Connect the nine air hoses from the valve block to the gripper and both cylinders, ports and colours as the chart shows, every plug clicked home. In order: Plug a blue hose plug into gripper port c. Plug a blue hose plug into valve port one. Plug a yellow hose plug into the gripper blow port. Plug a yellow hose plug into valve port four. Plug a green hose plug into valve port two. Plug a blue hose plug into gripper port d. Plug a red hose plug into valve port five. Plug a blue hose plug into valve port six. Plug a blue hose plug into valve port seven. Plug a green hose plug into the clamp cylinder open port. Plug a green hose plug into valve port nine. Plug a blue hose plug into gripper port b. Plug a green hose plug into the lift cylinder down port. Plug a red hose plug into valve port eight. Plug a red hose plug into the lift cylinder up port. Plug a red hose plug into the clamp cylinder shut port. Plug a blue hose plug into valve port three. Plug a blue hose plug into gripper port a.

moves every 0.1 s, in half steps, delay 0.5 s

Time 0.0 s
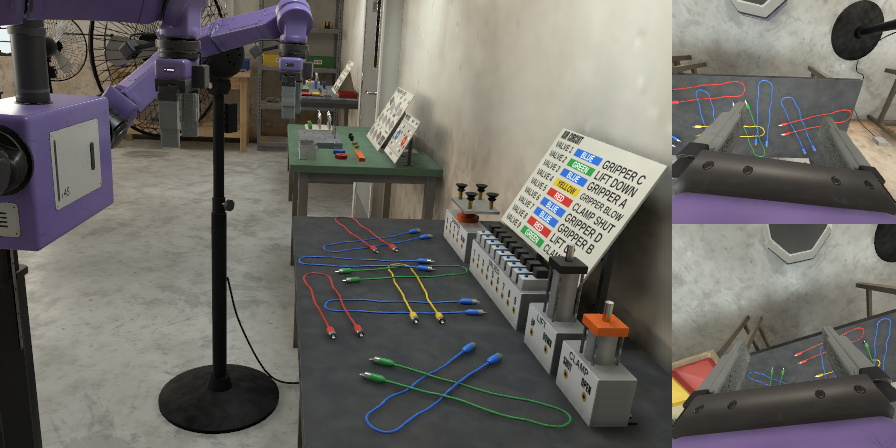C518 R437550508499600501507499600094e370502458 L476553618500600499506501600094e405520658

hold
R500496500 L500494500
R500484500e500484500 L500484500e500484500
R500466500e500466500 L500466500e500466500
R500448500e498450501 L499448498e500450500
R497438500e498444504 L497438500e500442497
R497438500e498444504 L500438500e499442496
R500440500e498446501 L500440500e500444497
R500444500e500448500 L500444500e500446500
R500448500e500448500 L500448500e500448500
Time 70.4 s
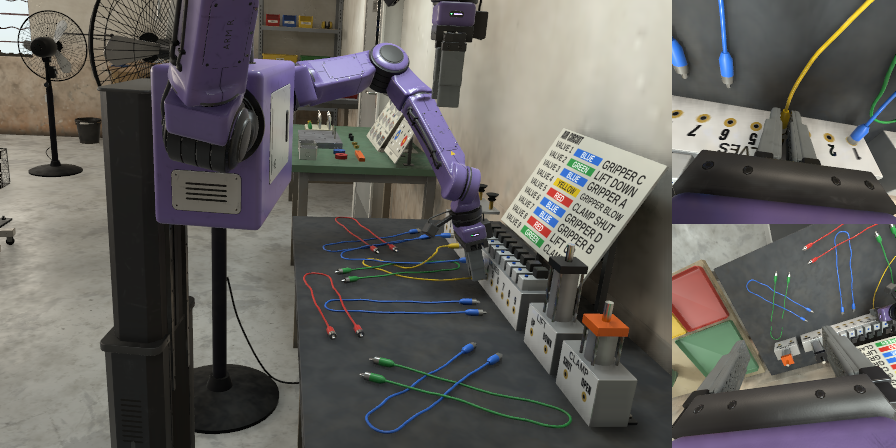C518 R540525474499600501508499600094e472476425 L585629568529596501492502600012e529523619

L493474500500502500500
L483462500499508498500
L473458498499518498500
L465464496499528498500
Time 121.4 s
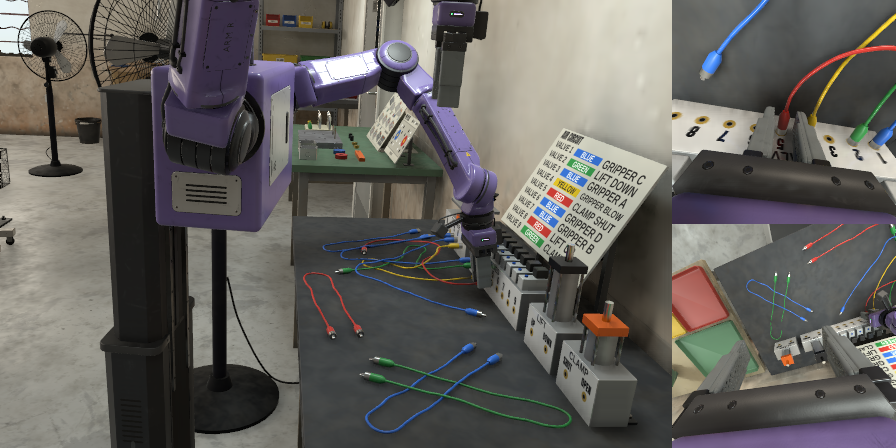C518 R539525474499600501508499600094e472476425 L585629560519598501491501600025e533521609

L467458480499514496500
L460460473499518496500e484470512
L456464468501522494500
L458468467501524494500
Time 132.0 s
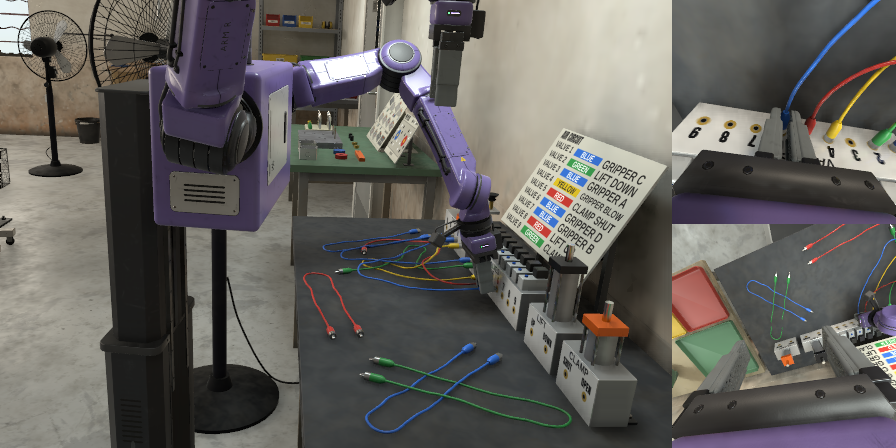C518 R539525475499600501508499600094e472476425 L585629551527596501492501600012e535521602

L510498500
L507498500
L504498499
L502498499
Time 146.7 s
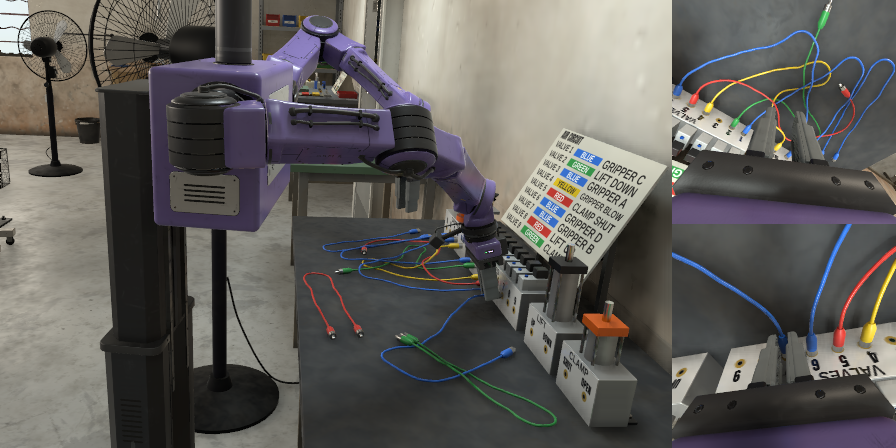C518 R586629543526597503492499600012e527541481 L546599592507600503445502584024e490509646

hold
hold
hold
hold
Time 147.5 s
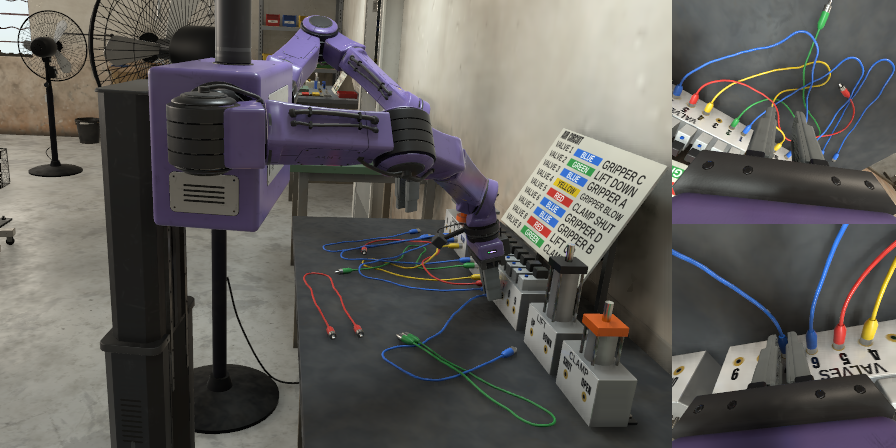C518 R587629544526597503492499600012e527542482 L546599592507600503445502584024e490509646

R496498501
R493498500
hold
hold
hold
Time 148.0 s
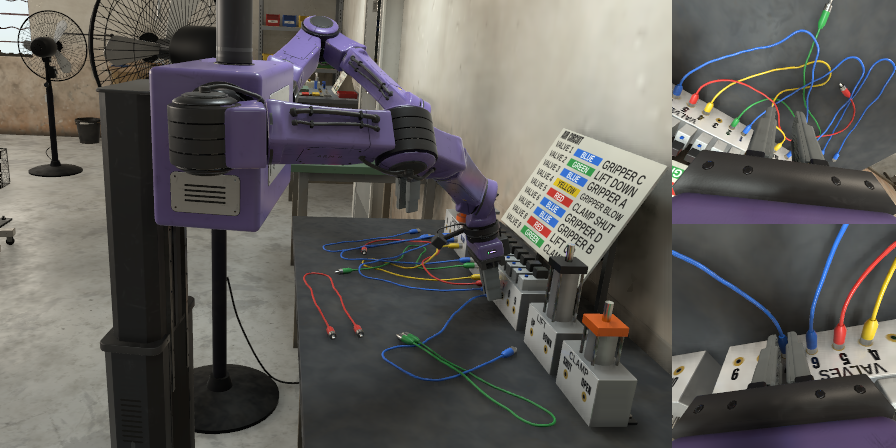C518 R587629544526596503492499600012e527541481 L546599592507600503445502584024e490509646

hold
hold
R494498499501500502514
R497498500501500502511
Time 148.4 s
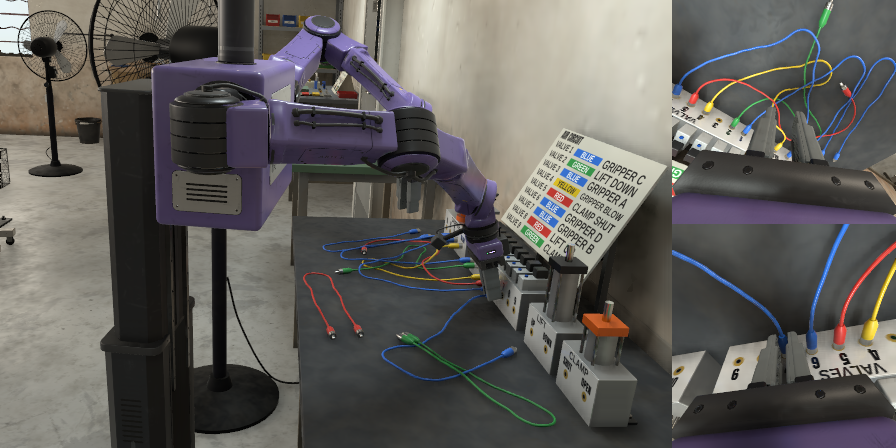C518 R587629544527596503492499600012e528541480 L546599592507600503445501584024e490509646

hold
R502498499
R497490500
R493476498500498500500
R484464492500492500500
R474460485500484500500
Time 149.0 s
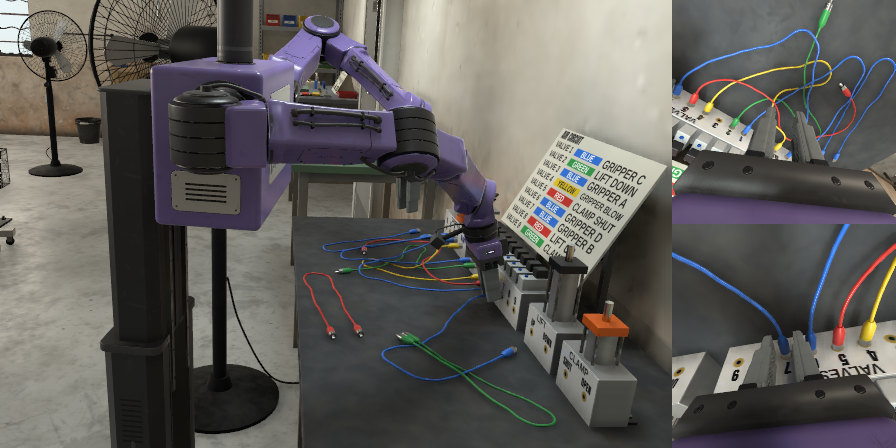C518 R586629544527596504492499600023e528541480 L546599592507600503445502584024e490509646

R465466474500474500500
R461472464500464500500
R457480459500458500500e507466425
R455482459500456500500
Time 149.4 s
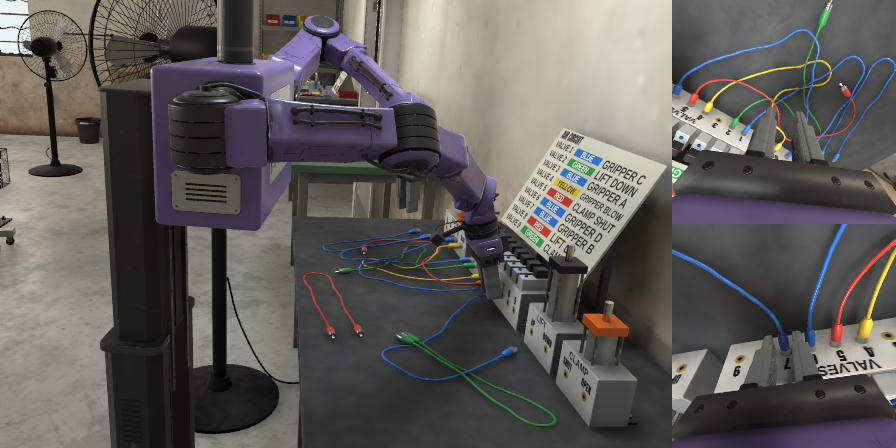C518 R586628544527596504492499600023e528540479 L546599592507600503445502584024e490509646

R455482459500456500500
R455480459502456499500
R455482459502456499500e494484422
R455482459502456499500
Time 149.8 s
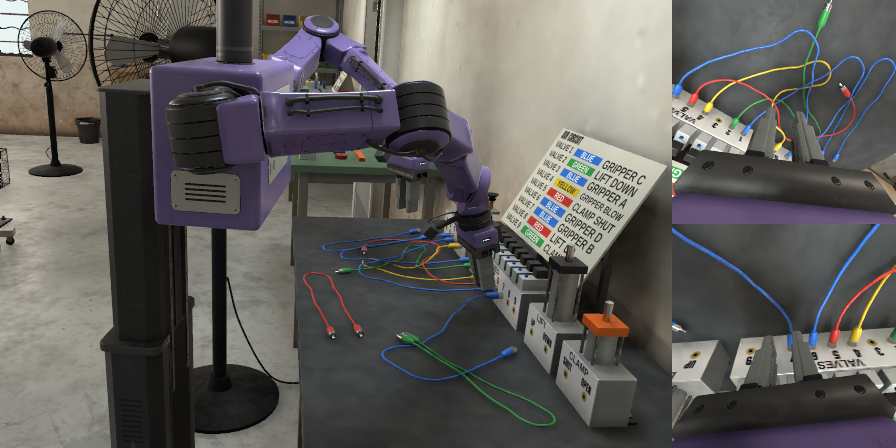C518 R580621539526596508476499597023e529532471 L546599592507600503445502584024e490509646

R456482458500456500500
R456484458500454500500
R457488462500454500500e485502434
R458494467500456500500
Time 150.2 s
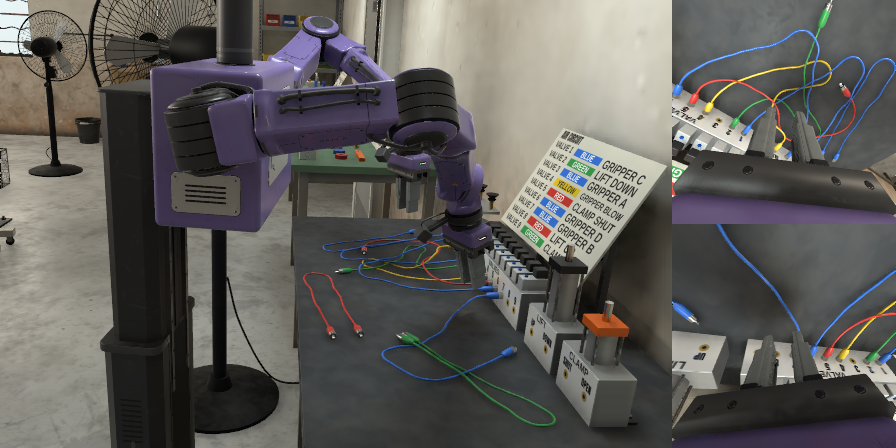C518 R573618532524596515451498587023e529526458 L546599592507600503445502584024e490509646

R460502470500456500500
R462508473500456500500
R464512475498456501500e487522460
R462514476498456501500
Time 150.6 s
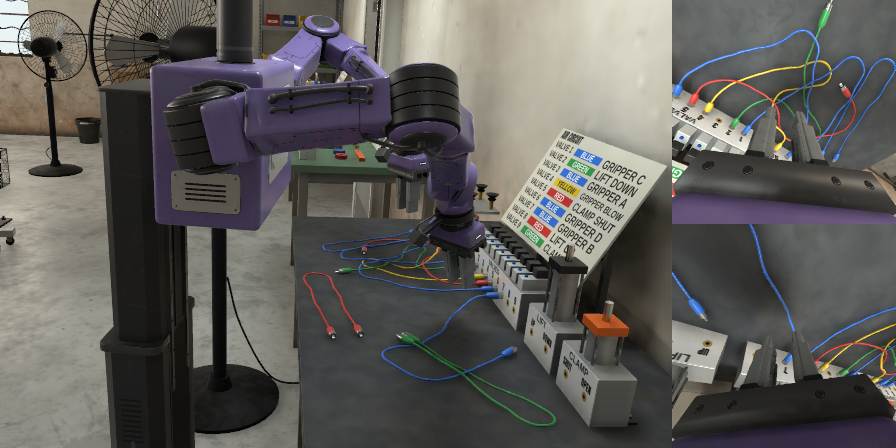C518 R565615525520596522430499571023e527524445 L546599592507600503445502584024e490509646

R462512476498456501500
R464510475500456500500
R464510475500456500500
R464512475501456502500
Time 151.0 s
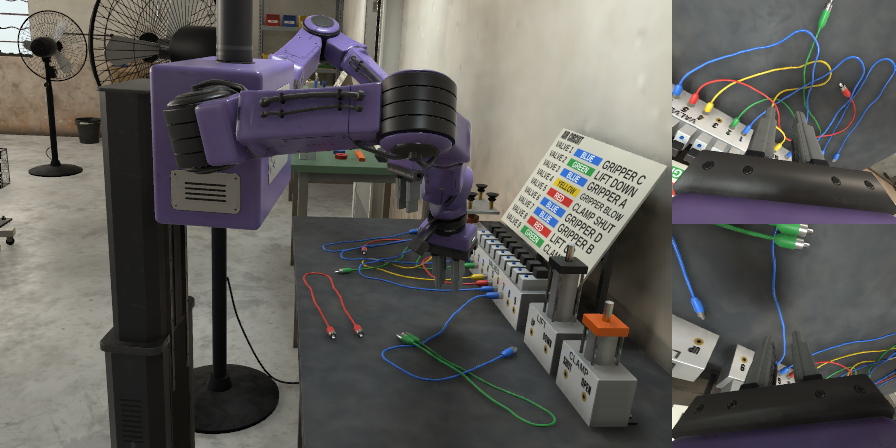C518 R558615520514595526414499550023e525525436 L546599592507600503445502584024e490509646

R464512475500456500500e486522468
R464512475500456500500
R464510475500456500500
R464512475498458501500
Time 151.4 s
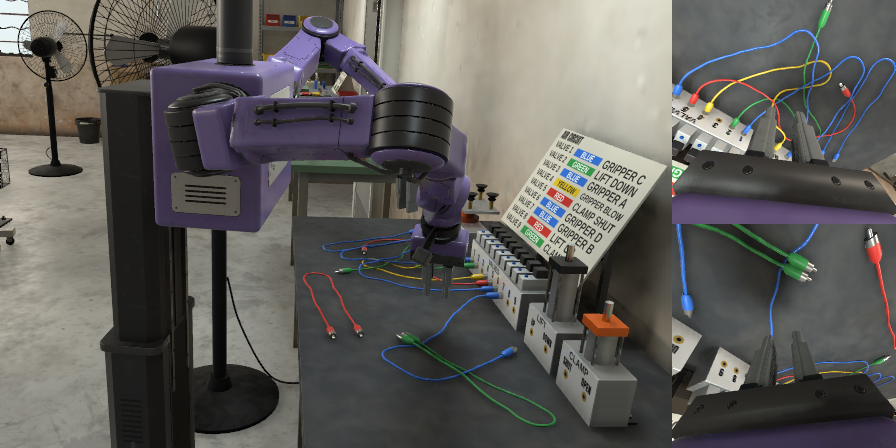C518 R552617516507596528404499526023e522529429 L546599592507600503445502584024e490509646

R462512473498456501500
R464512475498456501500e487518480
R464512475500456500500 Le497500500
R465512476500456500500
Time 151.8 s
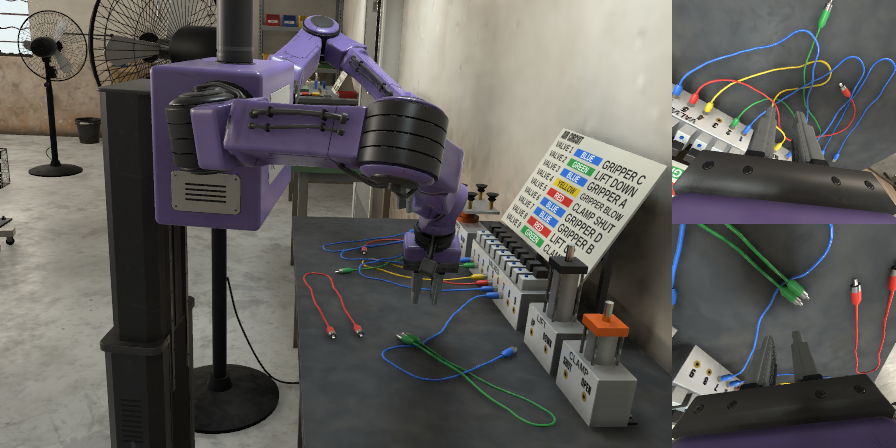C518 R546619512500596530400499503023e520532424 L546599592507600503445502584024e490509646

R472514479500456500500
R480520483497458500500
R489524488496460498500
R495526494496462498500e511518514
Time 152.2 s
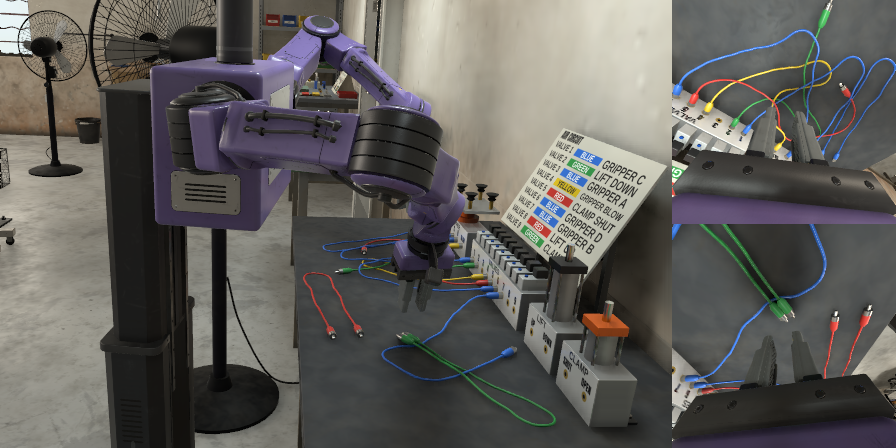C518 R539621508491596528403499474023e518534420 L546599592507600503445502584024e490509646

R498522497496468498500
R497516500497476500500
R499508498
hold
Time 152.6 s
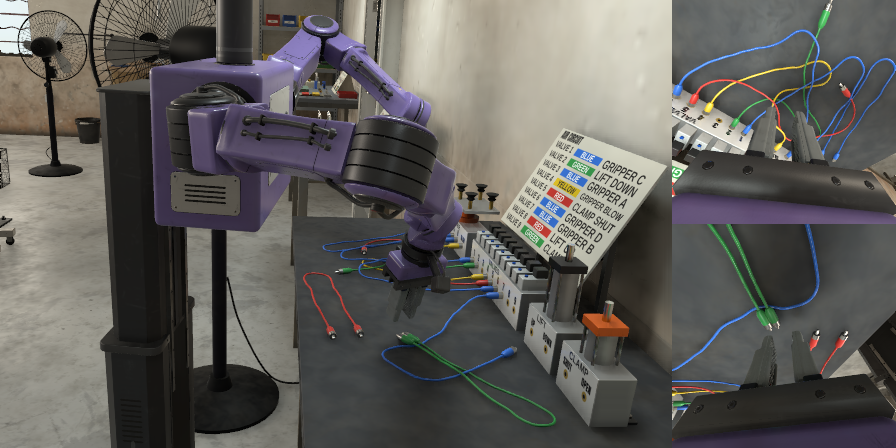C518 R535624504485596524413499450023e516537418 L546599592507600503445502584024e490509646

R500502500
hold
hold
R500502500
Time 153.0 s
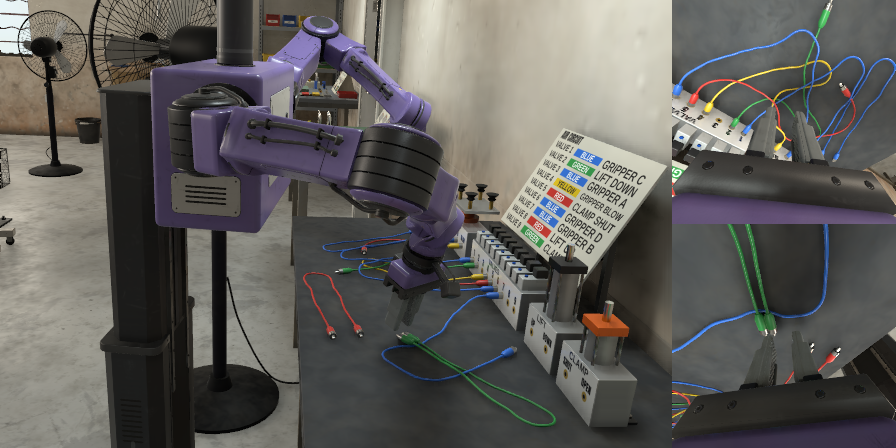C518 R534627504482596519423499436023e518539420 L546599592507600503445502584024e490509646

R502506499499502498500
R502510499500504497500
R502512499502506499500
R500514500
R500514500
R500514500
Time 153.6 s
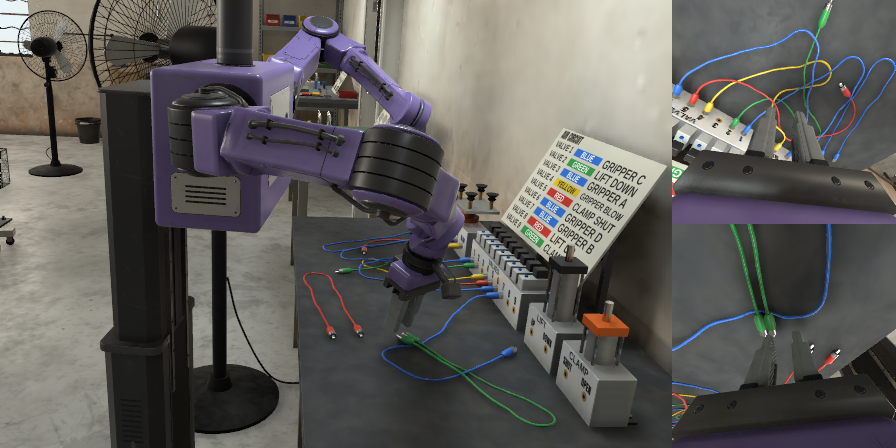C518 R534628504482596519424498435023e518539421 L546599592507600503445502584024e490509646

R500512500
R500510500
R500508500
hold
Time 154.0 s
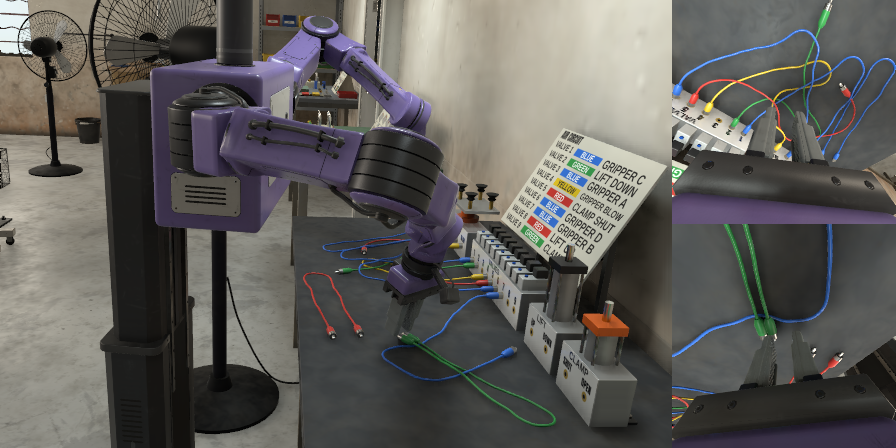C518 R534630504483597520423499437023e518540421 L546599592507600503445502584024e490509646

R500504500e498508497
hold
R500504500
hold
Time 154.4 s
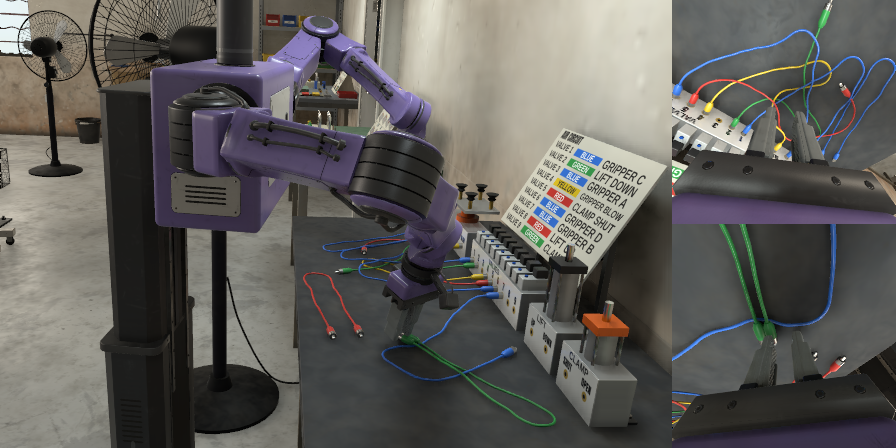C518 R534632504483596520423499437023e519541421 L546599592507600503445502584024e490509646

R500500500
hold
hold
hold
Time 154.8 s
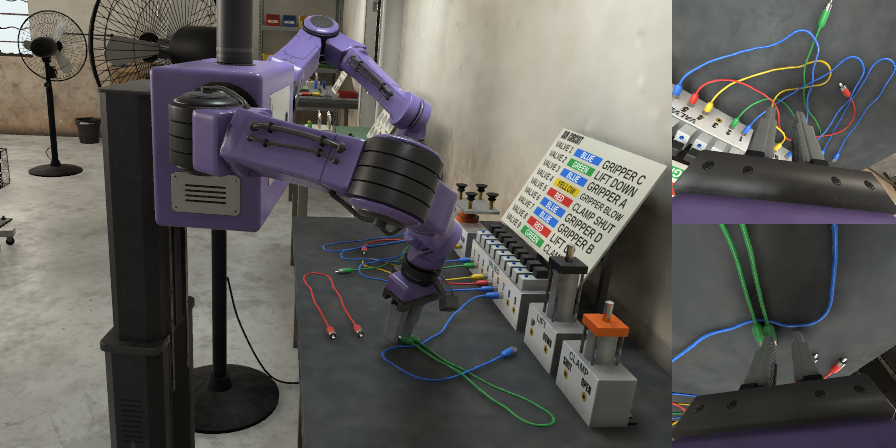C518 R534633504483596520423499437023e518542421 L546599592507600503445502584024e490509646

hold
hold
hold
hold
hold
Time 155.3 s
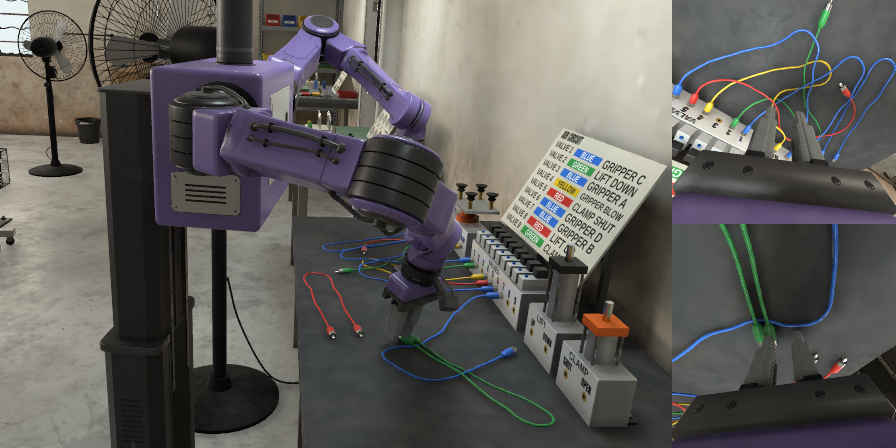C518 R534633504483596520423499437023e518543421 L546599592507600503445502584024e490509646

hold
R497502502
R494502505
R492504509
R491502512
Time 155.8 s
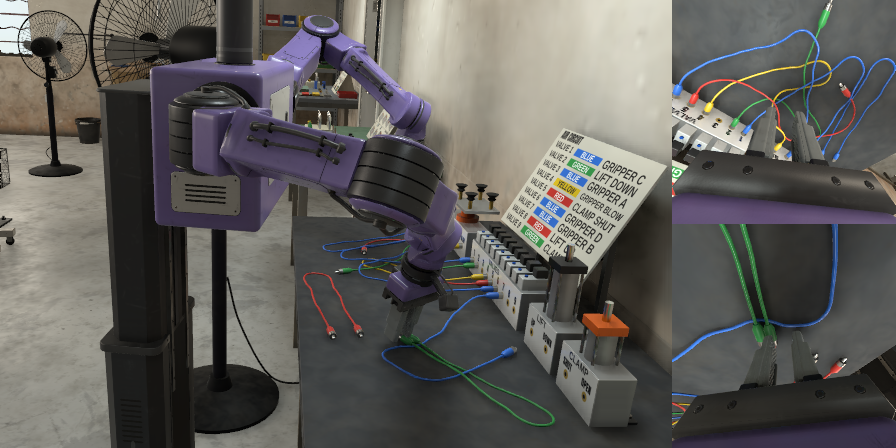C518 R534633504483596520423499437023e518543421 L546599592507600503445502584024e490509646

R491502512
R490502513
R490502513
R490502513
R490500513
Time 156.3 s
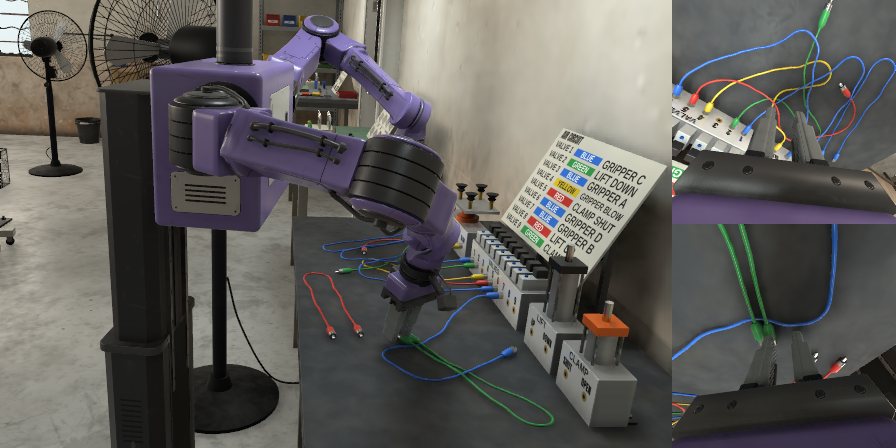C518 R534633504483596520423499437023e519543421 L546599592507600503445502584024e490509646

R488502511
R491502512
R491502512
R490502513
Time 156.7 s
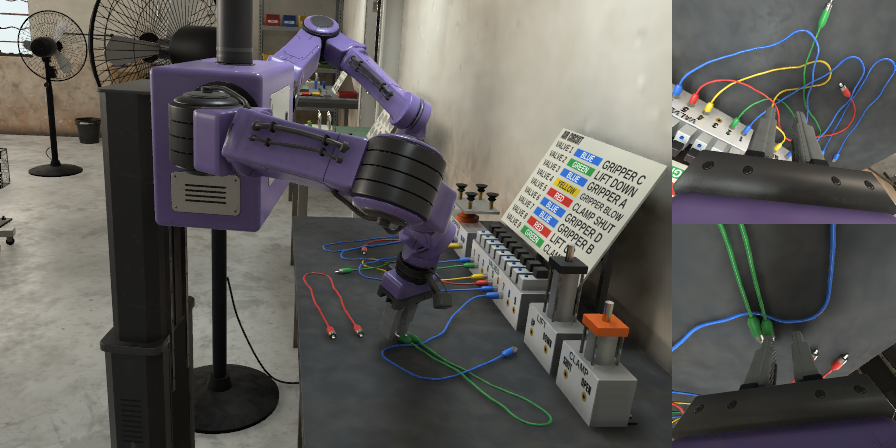C518 R532633506483597520423499437023e520542423 L546599592507600503445502584024e490509646

R490502513
R490502513
R490502513
R490502510
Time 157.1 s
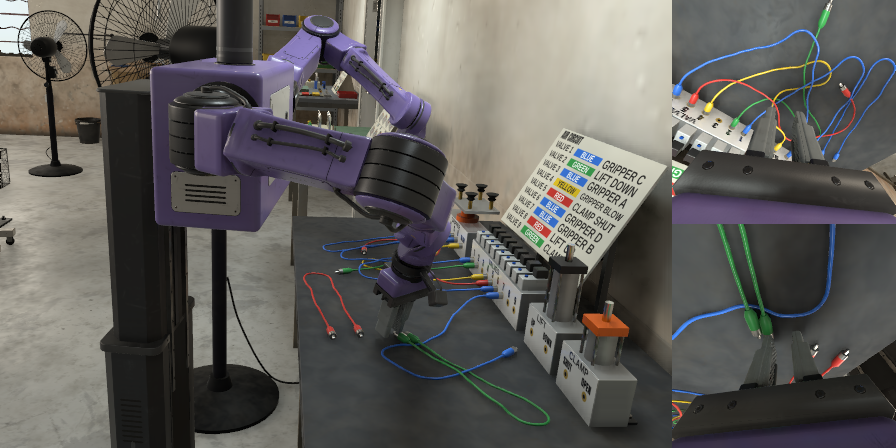C518 R531633508483597520423499437023e520542424 L546599592507600503445502584024e490509646

R490500510
R490500510
R491500512
R494502509
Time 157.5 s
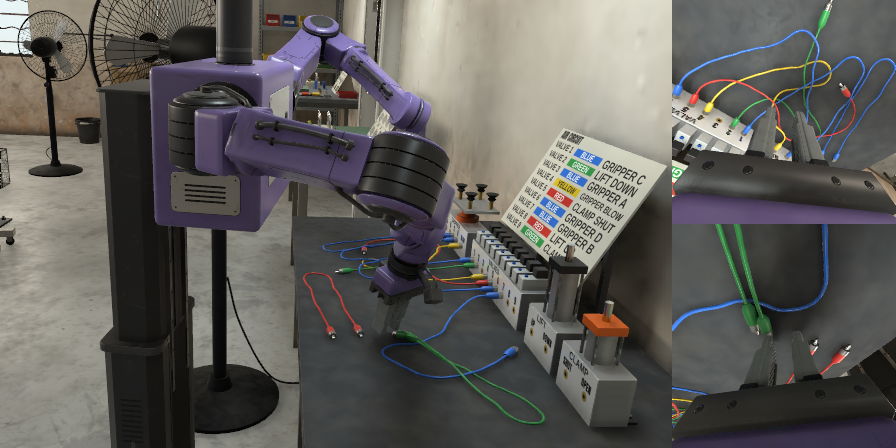C518 R529633510483597520423499437023e521542425 L546599592507600503445502584024e490509646

hold
R498500501
hold
hold
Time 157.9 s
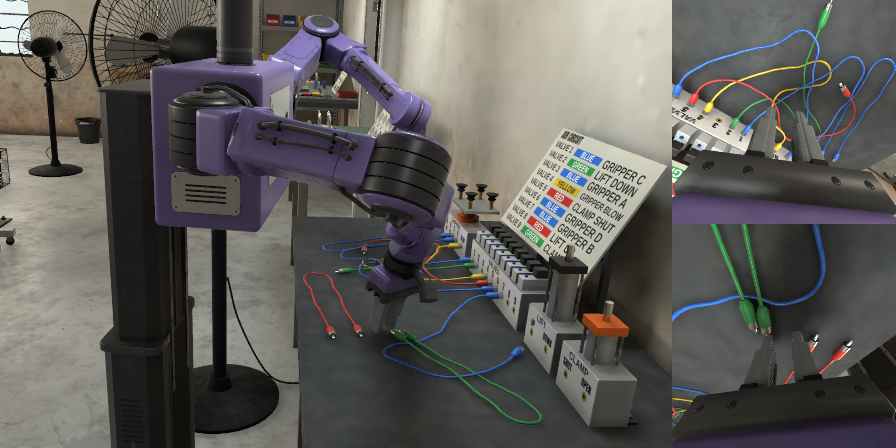C518 R527633512483596520423499437023e522542427 L546599592507600503445502584024e490509646

hold
hold
hold
hold
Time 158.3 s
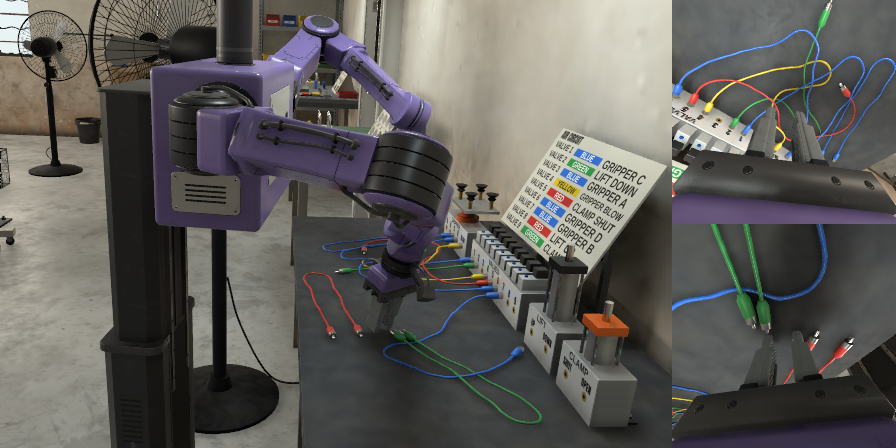C518 R527633513483596520423499437023e522542428 L546599592507600503445502584024e490509646

hold
hold
hold
R503500500497502500500
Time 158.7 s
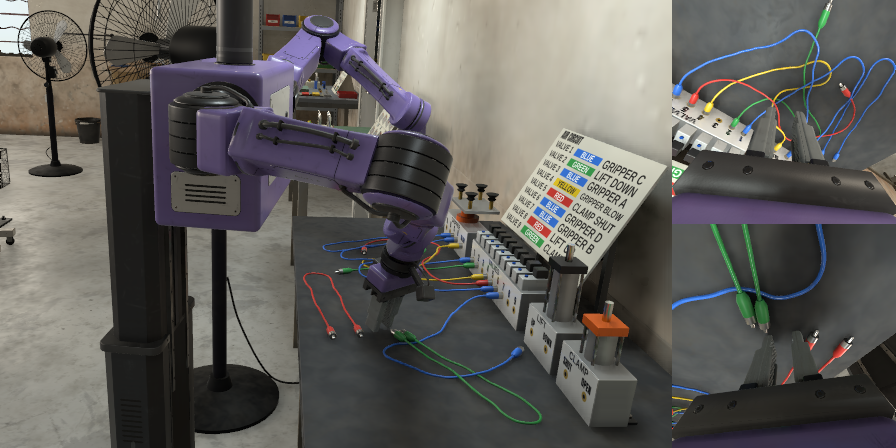C518 R526633513483596520423499437023e522542428 L546599592507600503445502584024e490509646

R505500504495504496500
R508500504494506495500
R510500507492508493500
R512500506490510493500
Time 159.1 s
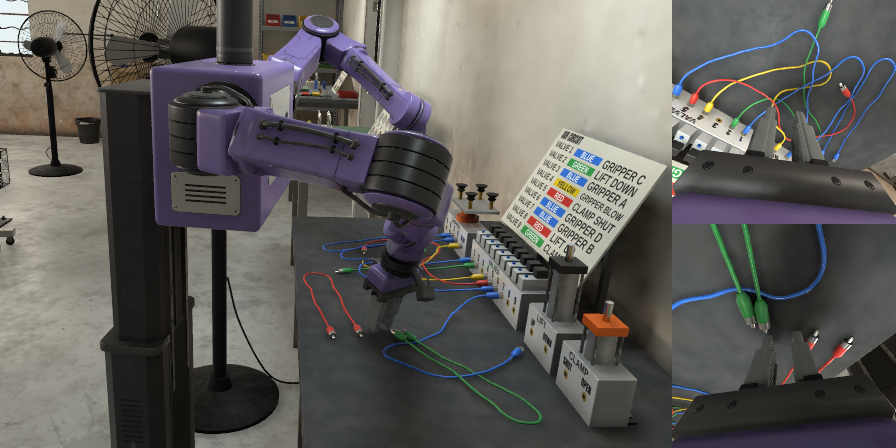C518 R526633513483596520423499437023e522542428 L546599592507600503445502584024e490509646

R513500508490510493500
R515500506490510493500
R513502508490510493500
R512504503491510494500
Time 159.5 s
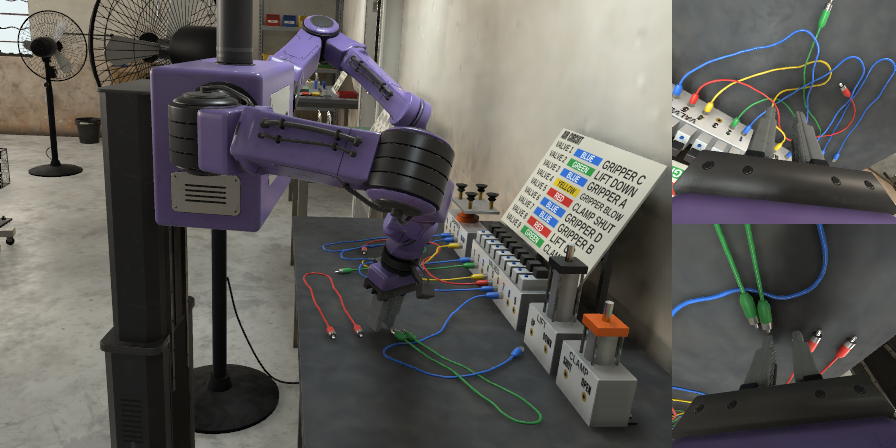C518 R527633514485597518421499438023e523541429 L546599592507600503445502584024e490509646

R508506501494508495500
R506510498
R503512498
R503512498499500498500
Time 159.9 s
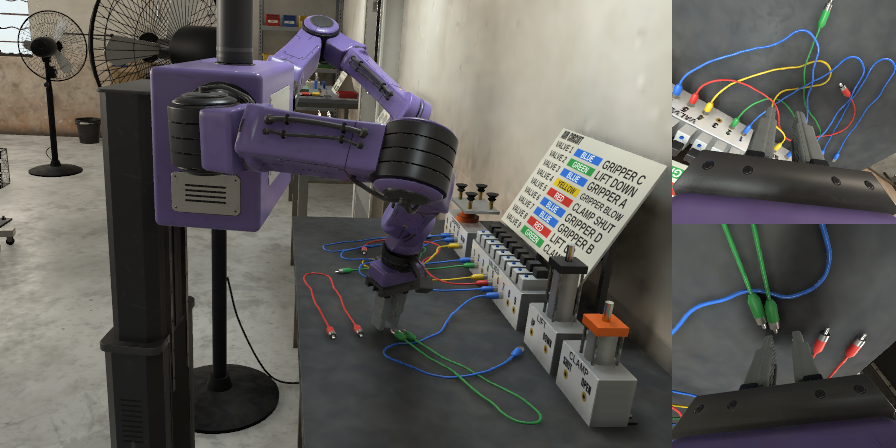C518 R530633515490599512418499443023e525539434 L546599592507600503445502584024e490509646

R500508497
R502504499
hold
hold
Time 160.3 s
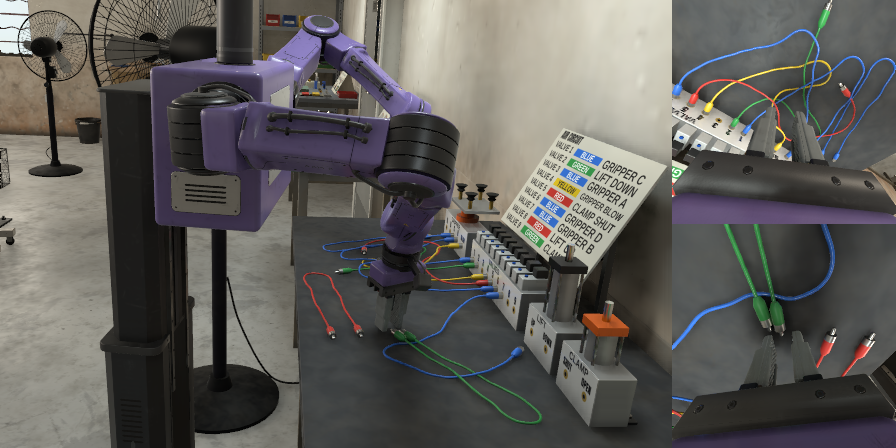C518 R531634515493599509415499447023e526538437 L546599592507600503445502584024e490509646

hold
R500500500500500500477
hold
hold
hold
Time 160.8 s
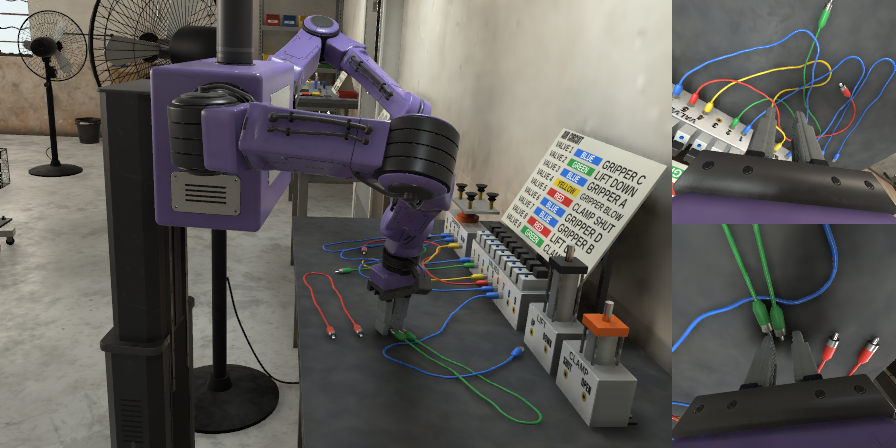C518 R532636515494599509415499447023e527539437 L546599592507600503445502584024e490509646

hold
hold
hold
hold
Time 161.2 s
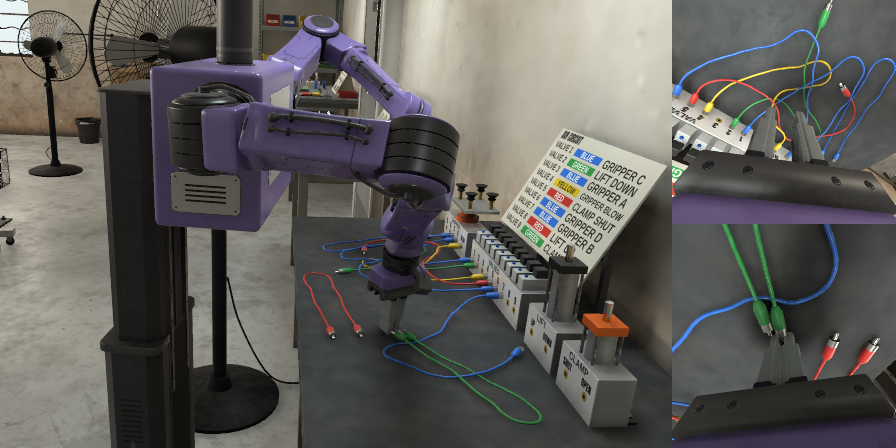C518 R532636515494599509415499447004e527539437 L546599592507600503445502584024e490509646

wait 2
R497500502500502500500e499508498
R494500505500504500500
R489500506500508500500
R486502508500510500500
R483500510501512502500
R480500513501514502500
R480500513501514502500
R480500513500514500500
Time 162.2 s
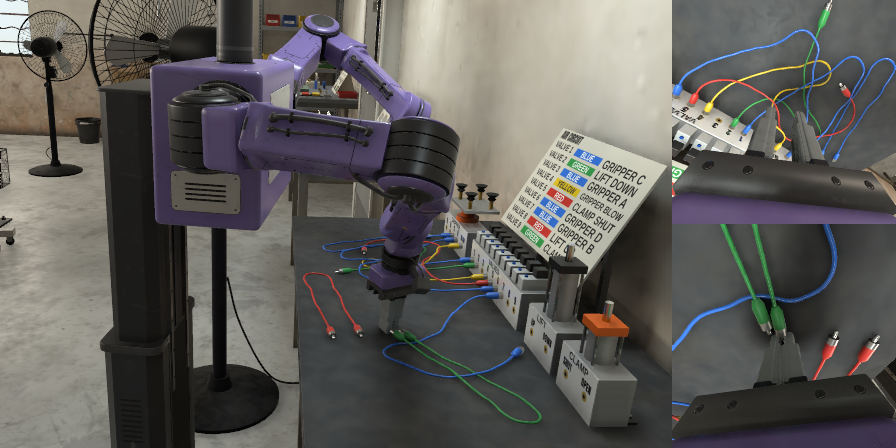C518 R531636515494599509414499448004e526539437 L546599592507600503445501584024e490508646

R481500512500514500500
R483500510500514500500
R486500508500510500500
R489500506500508500500
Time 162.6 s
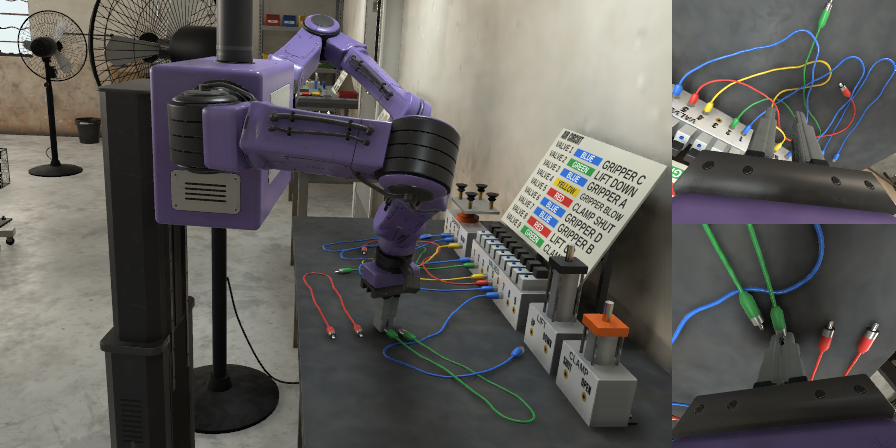C518 R529636517494599509411499454004e527539438 L546599592507600503445502584024e490508646

hold
hold
hold
hold
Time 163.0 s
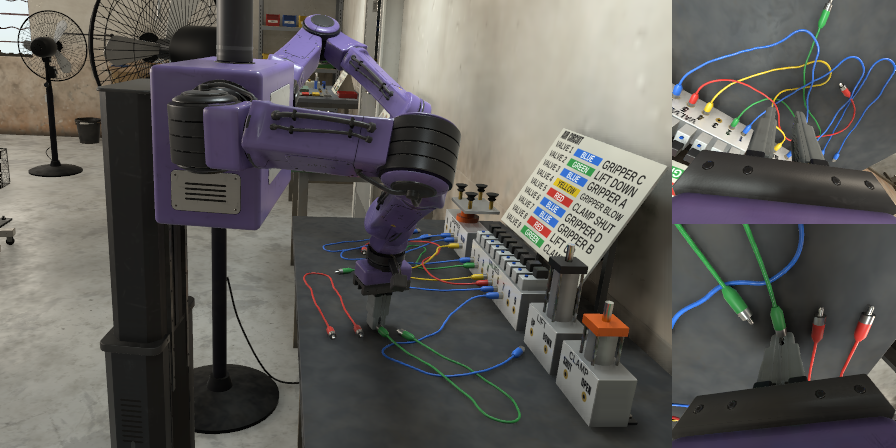C518 R525636519495599510407499462004e527539440 L546599592507600503445502584024e490508646

R500500500500500500519
R500498500
hold
R500496500
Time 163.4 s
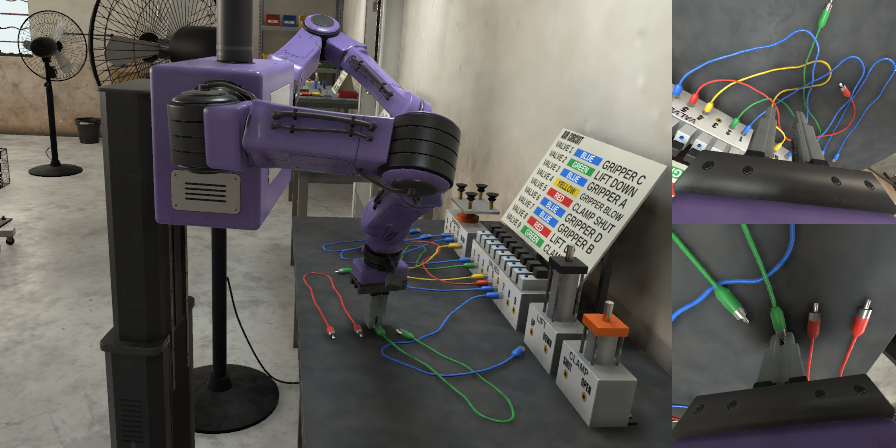C518 R524636520495599510406499465004e528538441 L546599592507600503445502584024e490508646

hold
hold
hold
hold
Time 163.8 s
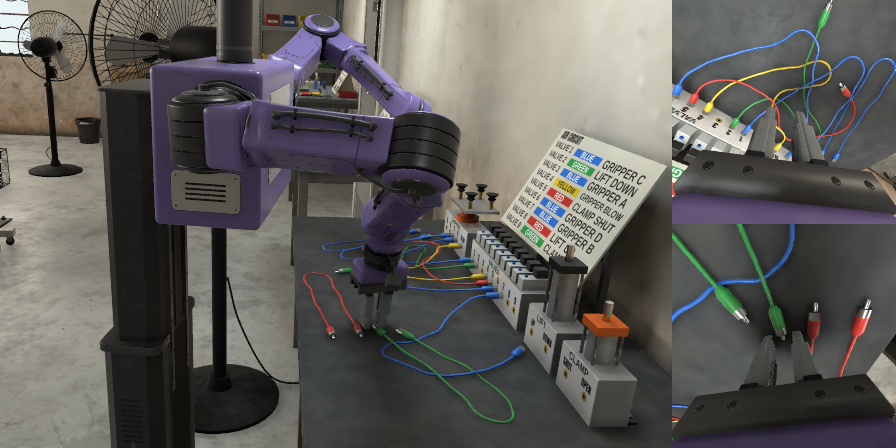C518 R524636520495599510406499465023e528538441 L546599592507600503445502584024e490508646

R500500497501500502500
R502500496501498502500
R502500493504498502500
R503500490504496502500
R504500489507496502500
R505500486507496502500
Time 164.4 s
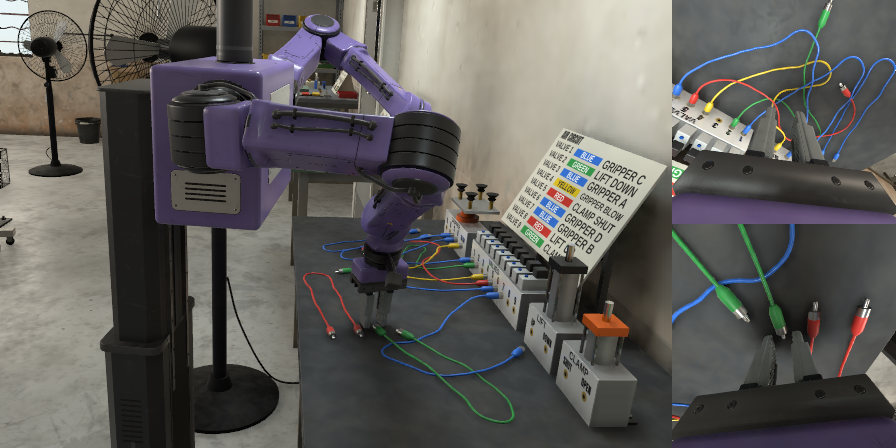C518 R524636520495599510406499465023e528538441 L546599592507600503445502584024e490508646

R506500488507496502500
R505500486507494502500
R504500489505494504500e491512474
R503498488505496504500
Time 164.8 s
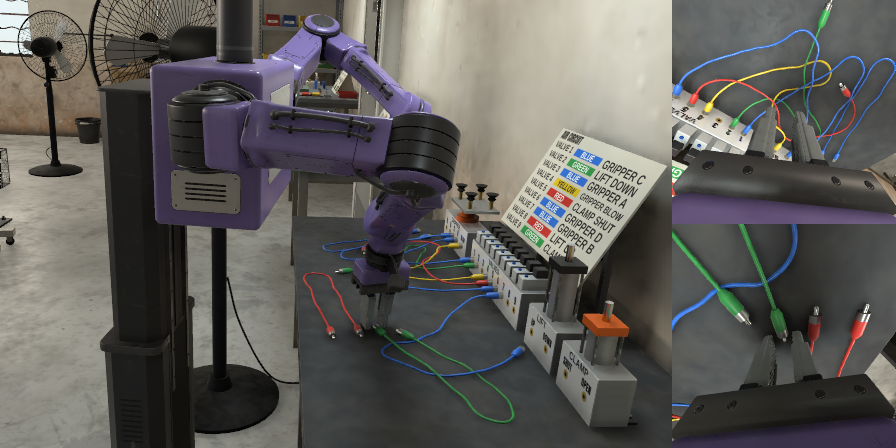C518 R525636518494599512407499463023e527538439 L546599592507600503445502584024e490508646

R504498489505496504500
R506498488507496502500
R506500488507496502500
R506500488507496502500
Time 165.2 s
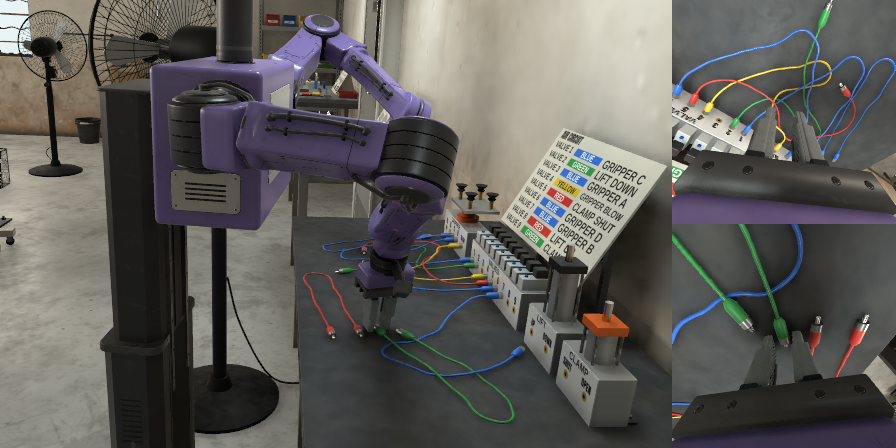C518 R526636516492598516408499461023e526539435 L546599592507600503445502584024e490508646

R504500489507496502500
R504500489505496504500
R503502490504496502500
R502502493
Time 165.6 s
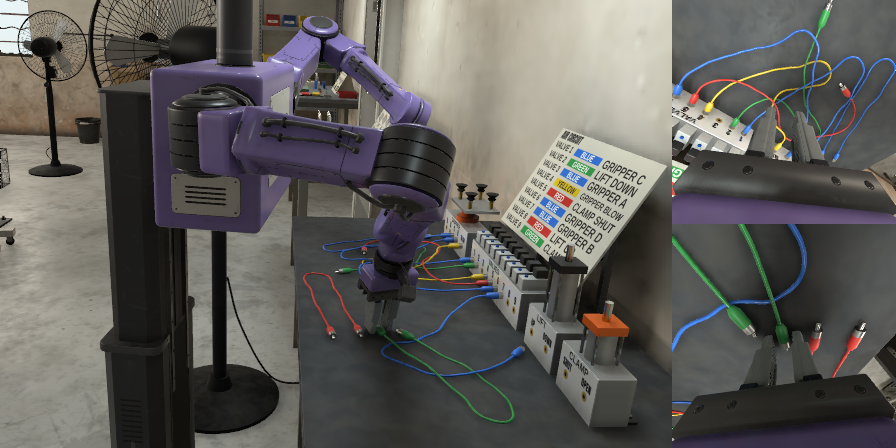C518 R526635515490598518409498458023e524541431 L546599592507600503445502584024e490509646

R499504496503498500500
R499504498
hold
hold
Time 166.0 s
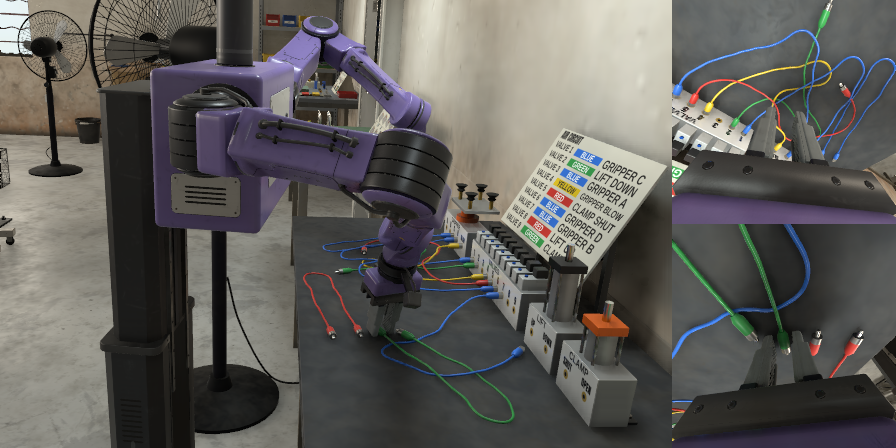C518 R527635512487597522410498456023e522542427 L546599592507600503445502584024e490509646

hold
R500500500500500500477
hold
hold
